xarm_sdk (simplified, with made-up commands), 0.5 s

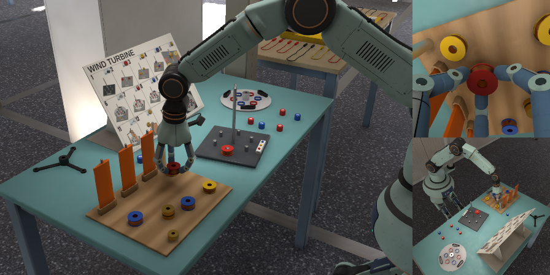R 558 192 69, 9 0 -100, -66 75 -6, 32, tips 0 -24 146, 23 13 146, -19 11 147. Base. Camera -2 970 713, 44 -75 -50, -86 -50 0
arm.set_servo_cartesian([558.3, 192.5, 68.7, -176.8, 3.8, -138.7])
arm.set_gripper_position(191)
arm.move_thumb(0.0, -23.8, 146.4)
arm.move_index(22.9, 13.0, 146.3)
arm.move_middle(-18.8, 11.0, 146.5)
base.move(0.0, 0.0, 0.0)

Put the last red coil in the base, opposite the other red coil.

arm.set_servo_cartesian([484.9, 117.1, 74.7, -176.9, 3.6, -138.8])
arm.set_gripper_position(101)
arm.move_thumb(0.0, -10.8, 141.4)
arm.move_index(5.9, 4.0, 138.3)
arm.move_middle(-2.8, 2.0, 138.5)
